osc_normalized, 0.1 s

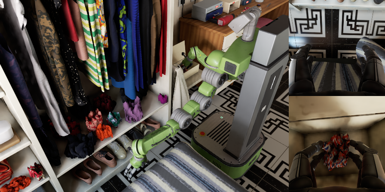R 639 -190 37, 48 -3 -88, -6 -100 0, 66, tips 19 -43 149, 18 39 149, -18 38 149, -18 -44 149. L 143 773 15, 19 0 -98, 0 -100 0, 126, tips 18 74 147, 18 -74 147, -18 -74 147, -18 74 147. Camera -544 1252 1262, 59 -49 -64, -67 -75 -5

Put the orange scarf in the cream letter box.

[0.001, 0.000, -0.026, 0.000, 0.000, 0.000, 0.17, 0.000, 0.000, 0.000, 0.000, 0.022, 0.003, 0.000, 0.019, 0.008, 0.000, -0.031, 0.003, 0.000, 0.000, 0.000, 0.000, 0.000, 0.000, -1.00, 0.000, 0.000, 0.000, 0.000, 0.000, 0.000, 0.000, 0.000, 0.000, 0.000, 0.000, 0.000]
